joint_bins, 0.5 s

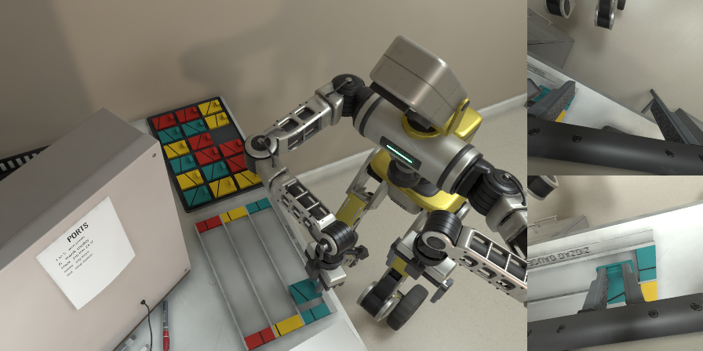R joints 87 7 -90 93 79 -91 104, 417 36 60, 12 -4 -99, 33 94 0, 21. L joints 102 60 -76 130 -69 104 -106, 310 209 198, 0 0 -100, 0 100 0, 110. Torso joints 295. Base. Camera 872 309 1176, -42 -44 -80, -72 69 1

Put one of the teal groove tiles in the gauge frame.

126 126 125 125 124 130 128 0 128 128 128 127 128 128 128 255 127 128 128 128
